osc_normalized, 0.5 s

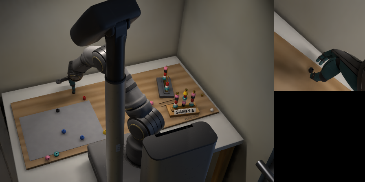R 559 141 53, 0 0 -100, 99 -15 0, 37, tips 13 15 105, 20 64 106, 5 64 106. Base. Camera -686 390 1160, 67 -31 -67, -38 -92 5

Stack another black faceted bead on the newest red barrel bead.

[-0.004, -0.003, -0.125, -0.004, 0.002, 0.000, 0.45, 0.001, 0.062, 0.000, 0.000, -0.057, 0.000, 0.000, -0.057, 0.000, 0.000, 0.000, 0.000]
